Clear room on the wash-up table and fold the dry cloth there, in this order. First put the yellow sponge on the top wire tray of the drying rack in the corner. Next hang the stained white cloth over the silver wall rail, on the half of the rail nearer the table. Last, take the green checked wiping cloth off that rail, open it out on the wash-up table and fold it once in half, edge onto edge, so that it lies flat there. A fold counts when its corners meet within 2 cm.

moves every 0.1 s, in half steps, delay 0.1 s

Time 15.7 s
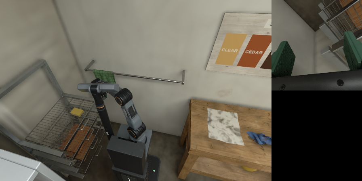C543 R409738478499600500427500431082e469671418

R607502526501528498495
R609504523500528500494
R608504518500528500500
R609504516501528498496
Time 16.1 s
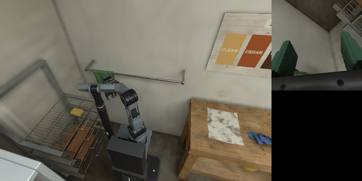C543 R433738483499600500415499447073e478669413

R610504512501530498500
R611506511501530498496
R611506511501530498500
R611506511501530498495
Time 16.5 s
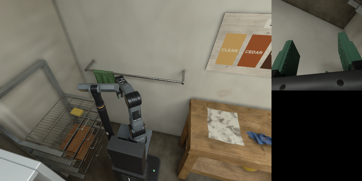C543 R457739486499600500405499467065e484668408

R611504511501530498500
R609506510499530497497
R610506506499530497500
R611508502500530500497
